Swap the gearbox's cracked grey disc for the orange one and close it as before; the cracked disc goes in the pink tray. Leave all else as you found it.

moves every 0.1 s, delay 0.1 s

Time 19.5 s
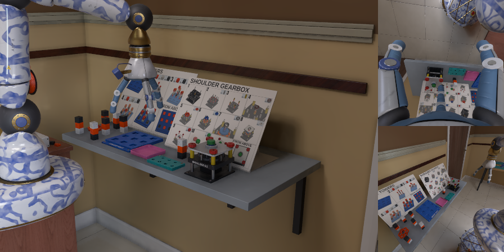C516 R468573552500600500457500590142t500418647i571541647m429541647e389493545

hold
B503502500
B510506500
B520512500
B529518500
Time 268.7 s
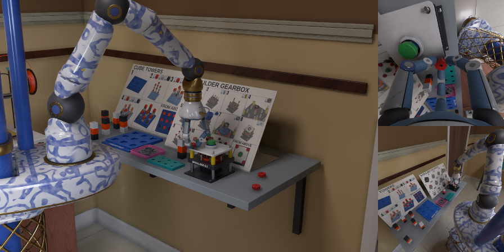C516 R504615604500600500401500511021t500481646i516509646m484510646e447503574

R500499500500556500500t500512494i486493493m514491492
R500500500501556500500i486492493m515490492
R500500500500556500500
R500499500500556500500
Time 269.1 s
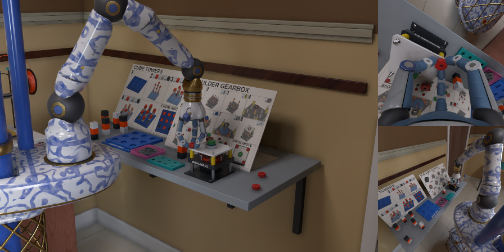C516 R504615604500600500441500581021t500482646i516509645m484510646e445502579

R500499500500555500500
R500499500500555500500
R500499500500556500500
R500499500500556500500
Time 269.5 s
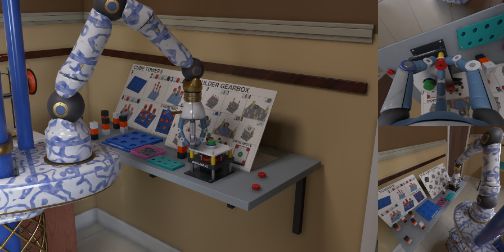C516 R504615604500600500519500598021t500482646i516509646m485510646e444501583

R500499500500556500500
R500499500500555500500m514490492
R500499500500555500500i485493493
R500499500500556500500
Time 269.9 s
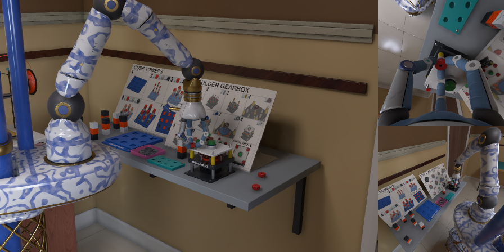C516 R504615604500600500585500553021t500481646i516509646m484509646e443501587

R500499500500556500500
R500499500500556500500
R500499500500556500500
R500499500500556500500
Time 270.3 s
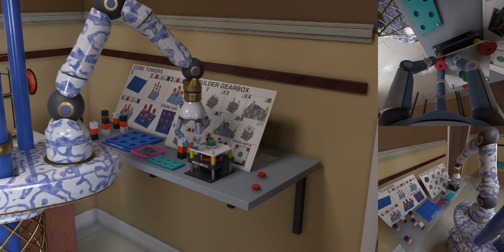C516 R504615604500600500596500473020t500481646i516509646m484509646e442501590

R500499500500556500500
R500499499500556500500
R500499500500556500500
R500500500500555500500
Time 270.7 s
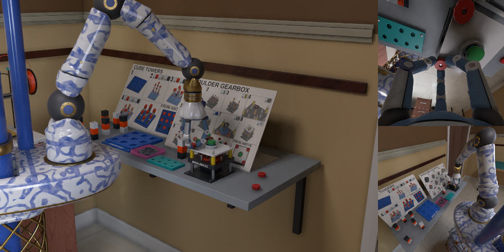C516 R504615604500600500544501410020t500481646i516509646m484509646e442501594

R500499500500555500500
R500499500500556500500
R500500500500556500500
R500499500500556500500
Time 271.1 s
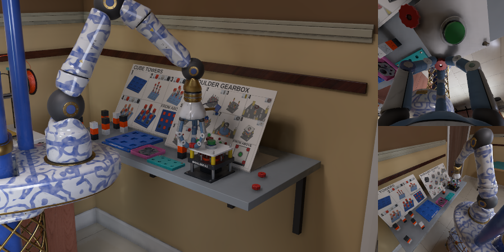C516 R504616604500600500464500407020t500481646i515509646m484509646e441502598

R500499500500556500500
R500499500500555500500
R500499500500555500500
R500500500500552500500
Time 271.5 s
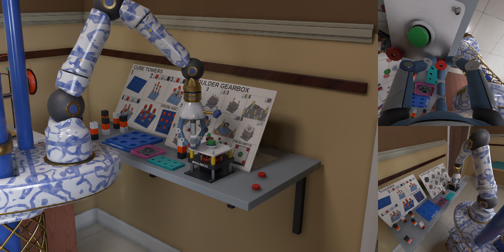C516 R504616604500600500407500463021t500481646i516509646m484510646e440503603

R500500500500533500500t500510496i487494493m511490493
Rt500508497i489497495m508490495
Ri488498494m508488494
Rt500510496i486498494m510487493
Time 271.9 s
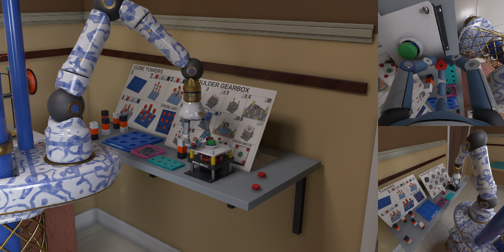C516 R504616604500600500400500492021t500481646i517507646m485511646e439503605

Rt500508497i489497495m509491495e500502505
R501499500t500503499i496499499m503497499
R500498500t500499500i501500500m500501500
R500499500500501500500t500498500m499500500
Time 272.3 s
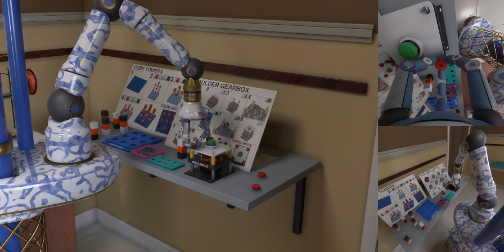C516 R504615604500600500400500491023t500480647i518507646m484512647e439503606

Rt500498500i501501500m498500500
Rt500498500i502501500m498500500
Rt500495500i505504500m494502500
Rt500494500i505505500m494502500
Rt500495500m494501500
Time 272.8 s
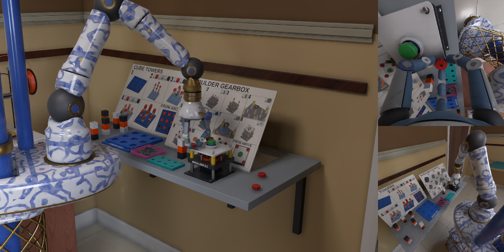C516 R504615604500600500400500492031t500476647i521509646m481513647e439503606

Ri502503501
R500495500500499500500e497500503
R500486499500497500500e492498504
R506478496500486500500i500501500e494497499
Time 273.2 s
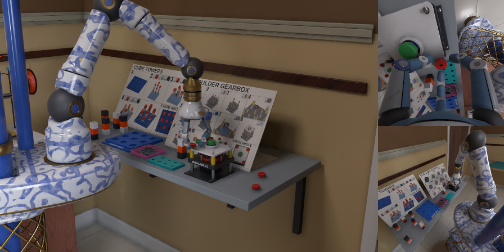C516 R504614604500600500400500491039t500473647i525513647m476514647e437503607

R517474489499468500500
R528476481499455500500
R535484476500449500500
R539491473500446500500e531511483
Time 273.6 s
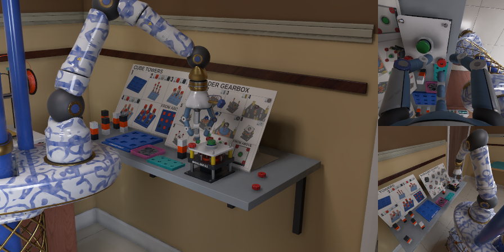C516 R512604599500600500417500444039t500472647i524514647m476514647e442504602

R541498473500446500500e534514482
R541502473500446500500
R541507473500445499500
R539512474500446499500
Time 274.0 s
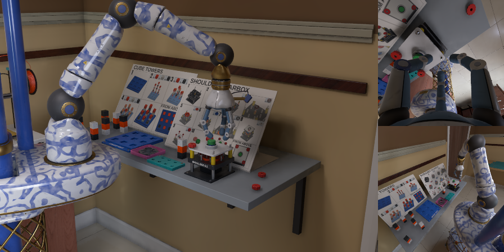C516 R530603587499600500483500401039t500472647i524514647m476514647e458511595

R538517474500446499500
R536523476500446499500
R533529478500446499500
R528535482500446499500
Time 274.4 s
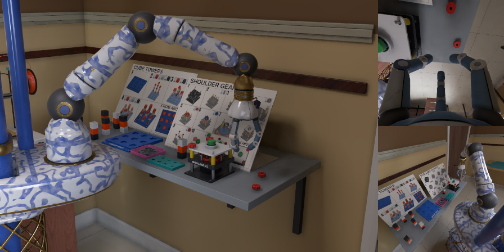C516 R546611577499600500559500419039t500472647i524514647m476514647e472524585

R522540486501447499500
R514538491500453499500
R507530496500466499500
R503520499500478499500
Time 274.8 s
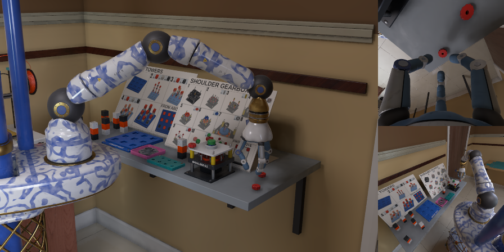C516 R554627572499600500598501478039t500472647i524514647m476514647e480534579

R501512500500487499500
R500505500500493499500
hold
hold
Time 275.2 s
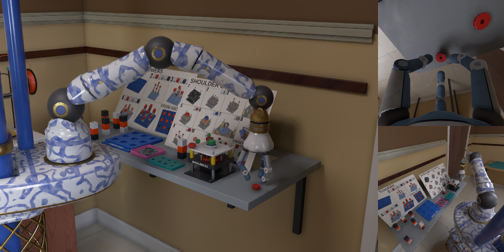C516 R555631572500600500600500496039t500472647i524514647m476514647e480536578

R499508501
R499515501t500503500i497498500m502499500
R499515501t500504499i495497499m505497499
R499511500t500502500i498499500m502499500
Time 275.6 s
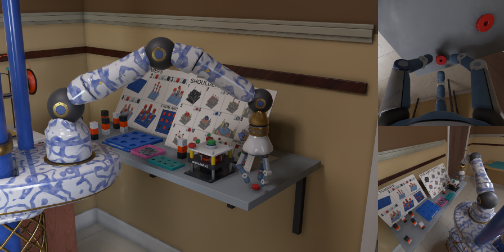C516 R554636572500600500600500496037t500474647i523513647m477514647e481537578

R500507500t500505500i496498500m504497500
R500505500i496498500m504498500
Rt500505500
Rt500505500i496497500m504498500
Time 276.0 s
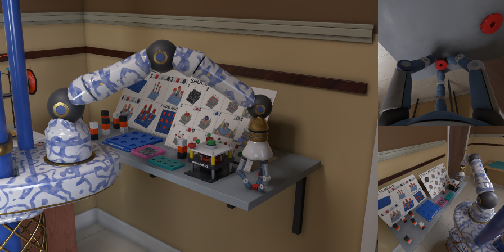C516 R554638572500600500600500496027t500479647i519511647m481511647e482538578

Rt500502499i498499499m502499499
Rt500506497i492495496m508495496
Rt500510494i486492492m514492492
R500499500t500512494i484491491m515491491
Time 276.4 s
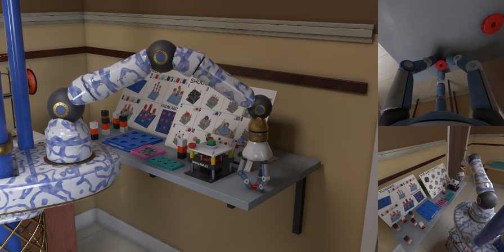C516 R554638572500600500600500496022t500481646i517510646m483510646e482538578

R500497500500498500500t500511495i485492492m514491492
R500491500500490500500
R499484500500479501500
R496478501500465501500
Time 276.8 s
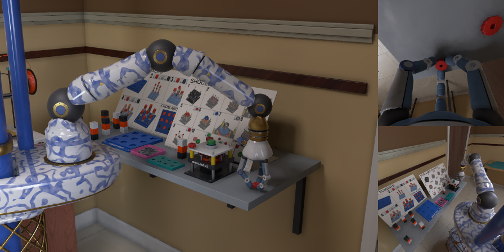C516 R554636572500600500600500506020t500482645i516509645m484509645e481537577

R494475503500453500500
R491474505500448500500
R488474506500447500500
R485477507500447501500
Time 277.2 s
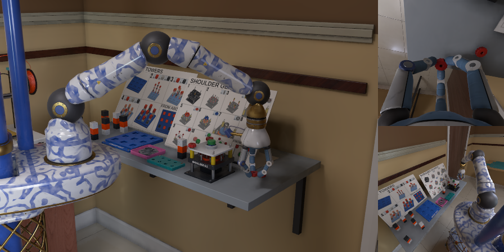C516 R551625573500600500573500568020t500482645i516509645m484509645e476528573

R484479509500447501500
R482481510500447501500
R480482510500447500500
R479483510500446500500
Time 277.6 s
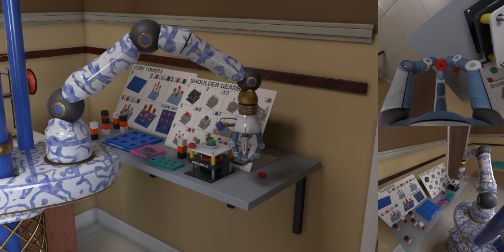C516 R544617577500600500502500600020t500482645i516509645m484509645e468520569

R479485511500447501500
R478488512499447501500
R477489513500447501500
R477490513500447501500
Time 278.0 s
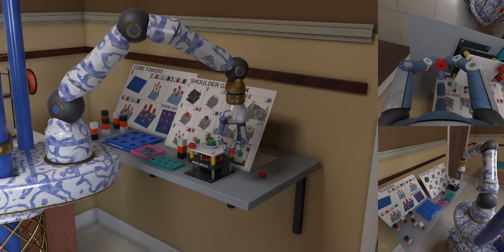C516 R535611582501600500430501572020t500482645i516509645m484509645e460513566

R477493512500447501500
R477497512500449501500
R478499512500453501500
R485502508500465501500
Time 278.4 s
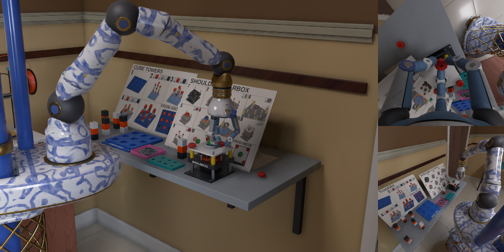C516 R524608587500600499400500502020t500482645i516509645m484509645e454509564

R492505504501478501500e500503488
R497507501501489501500e503506487
R499505500e503505491
Re502503496
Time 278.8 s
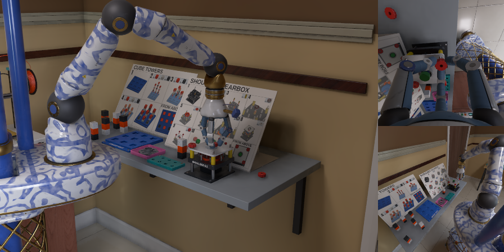C516 R521610589500600500404500474020t500482645i516509645m484509645e454511560

R500501500
hold
hold
R500504501
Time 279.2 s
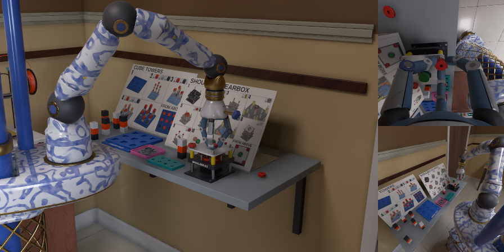C516 R521610589500600500403500474020t500482645i516509645m484509645e455511559

R500508502
R500509502
R500508500
R500506499500500499500
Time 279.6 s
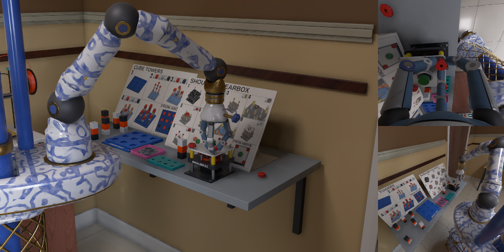C516 R521614589499600500403499474020t500482645i516509645m484509645e456512559

R500504500
R500502500
hold
hold
R500502500500523500500
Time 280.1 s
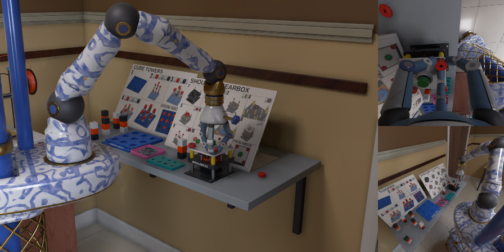C516 R521615589500600500403500474020t500482645i516509645m484509645e456512559

R500502500500545500500
R500501500500555500500
R500501500500555500500
R500501500500556500500
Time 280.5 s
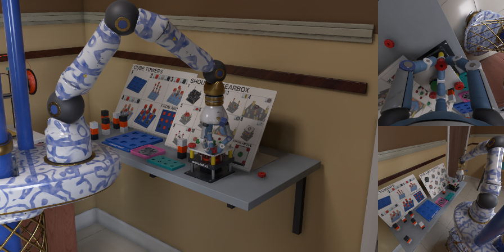C516 R521615589500600500410500544020t500482645i516509645m484509645e455510565

R500501500500556500500
R500501500500555500500
R500501500500556500500
R500501500501556500500
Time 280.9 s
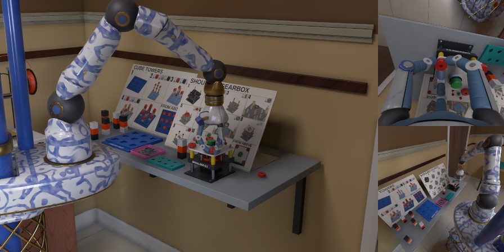C516 R521615589500600500471500596020t500482645i516509645m484509645e455508571

R500501500501556500500
R500501500500556500500
R500501500500556500500
R500501500500555500500
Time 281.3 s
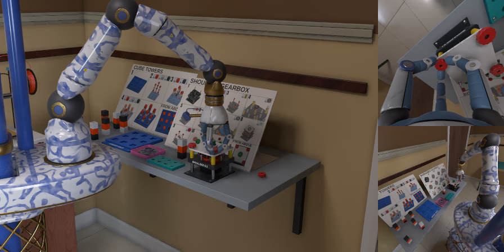C516 R521615589500600500550500586020t500482645i516509645m484509645e454507577

R500500500500556500500i485494493m513491494
R500500500500556500500
R500501500500556500500
R500501500500555500500
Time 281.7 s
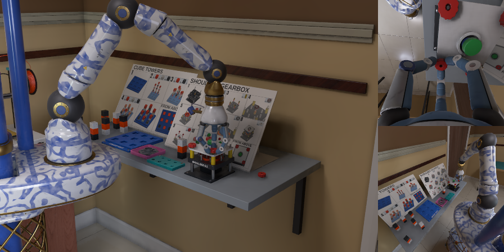C516 R521615589500600500598500522020t500482645i516509645m484509646e454507582

R500500500500555499500
R500500500500555499500
R500500499501555500500
R501500499501555500500
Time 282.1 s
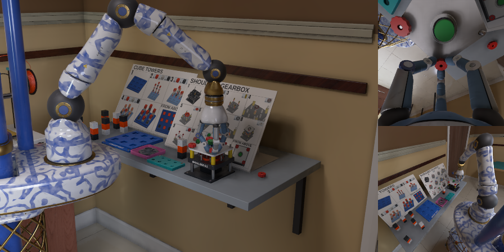C516 R521615589500600500583500444020t500482645i516509645m484509646e453507587

R500500500500555500500
R500500500500555500500
R500500500500555500500
R500500500500554500500
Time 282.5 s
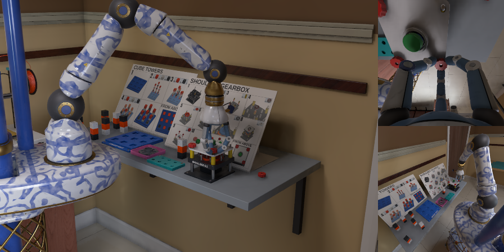C516 R521615589500600500515500401020t500482646i516509645m484509646e453508592

R500500500500555500500
R500500500500555500500
R500500500499555500500e500502510
R500500500499555500500
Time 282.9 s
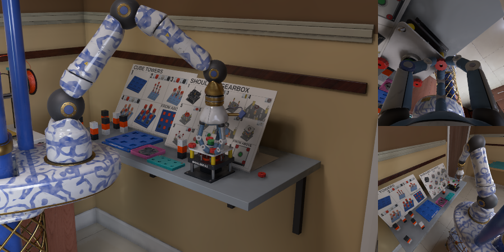C516 R521615589500600500438500421020t500482646i516509645m484509646e453509597

R500500499500555499500
R500500500500554499500
R500500500500552500500t500509497i489495495m510493495
R500500500500537500500t500503499i496498499m504498499
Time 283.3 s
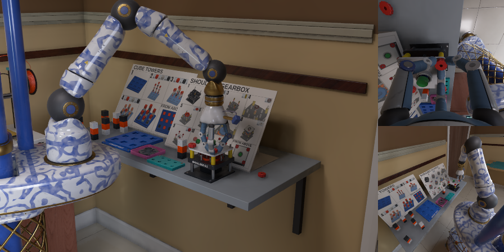C516 R521615589500600500401500489020t500482646i516509645m484509646e453510603

R500500500500517500500t500499500i501500500m500501500e501504511
R500500500500486500500t500499500i501501500m499500500
R500501500499459500500t500498499i501501499m498500499
R500500499500446500500t500498500i502501500m498501500
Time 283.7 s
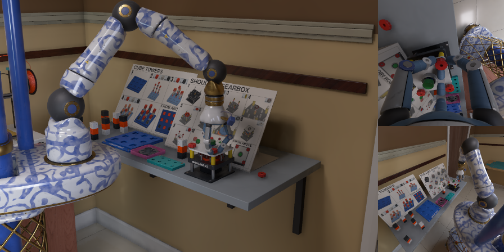C516 R521615589500600500403500476025t500480646i518511646m482510646e453510604

R500500500500444500500t500495500i504502500m496503500
R500499500500444500500t500495500i504503500m495503500
R500499500500444500500t500496500i504502500m496503500
R500499500500444500500t500498500
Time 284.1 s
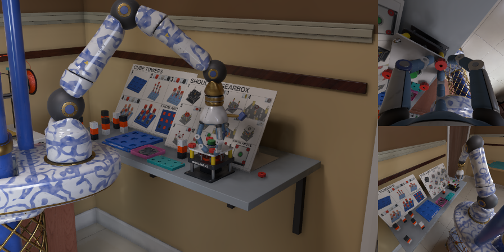C516 R521615589500600500452500412034t500475646i522513646m478512646e453508597

R500500500500444500500t500499501i502501501
R500500500500445500500
R500500500500444500500
R500499499500445500500
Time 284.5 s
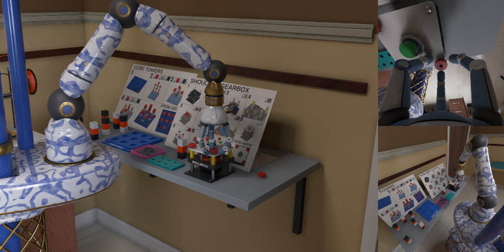C516 R521615589500600500533500406037t500473647i524514647m477513646e453507592

R500499500500445500500
R500500500500444500500
R500500500500445500500
R500500500500445501500
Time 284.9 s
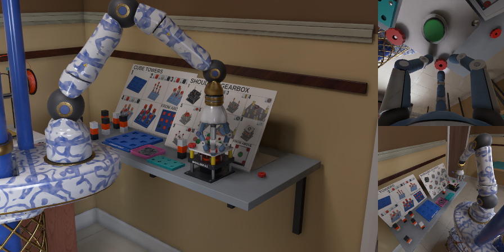C516 R521615589500600500592500460037t500473647i524514647m477514646e453507587

R500500500499444501500
R500500500500444500500
R500499500500444500500
R500499499500445500500
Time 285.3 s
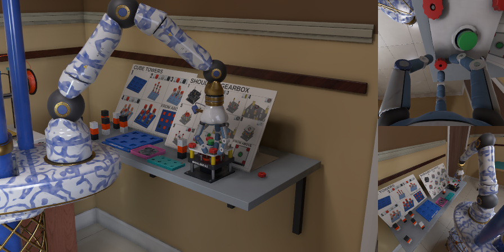C516 R521615589500600500591500541037t500473647i524514647m477514646e454507582

R500500500500445500500
R500500500500445500500
R500500500499445501500
R500500500499444501500
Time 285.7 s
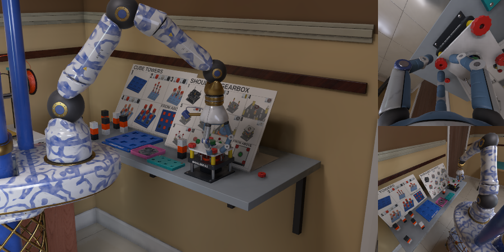C516 R521615589500600500532500595037t500473647i524514647m477514646e454507577

R500500500500444500500
R500500500500445500500
R500500500500444500500
R500500500500444500500
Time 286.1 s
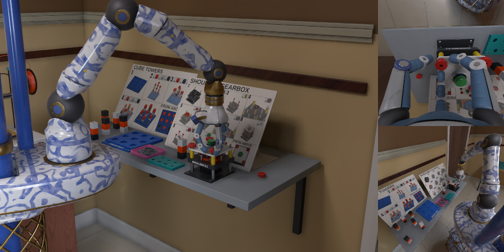C516 R521615589500600500451500587037t500473647i524514647m477514646e455508572

R500500500500444500500t500503500i497499500m502499501
R499500500500444500500t500503499i497498499m502499499
R500499500500445501500t500507498i492495497m507496498
R500499500500445501500t500505500i497498500m503498500
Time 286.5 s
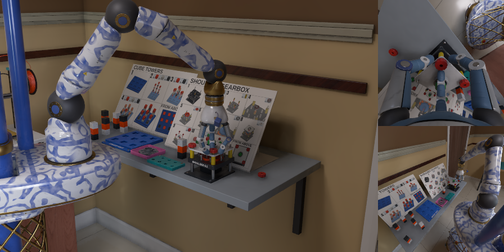C516 R521615589500600500403500523031t500477646i521512646m479512646e455509566

R500500500500448500500i497498501m502498501e502507481
R500500500500467500500t500503501i499499501m502499501
R500500500500488500500t500499500i497498500m503498500
R500500500t500502499i499499499m501499499
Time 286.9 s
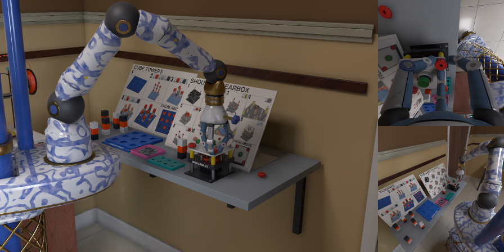C516 R521615589500600500404500473024t500480647i518510646m482511647e456512561

Rt500506497i493496497m506496497
R500500500500505500500t500511496i488494494m511493494
R500500500500523500500t500510496
R500499500500543499500m511494495
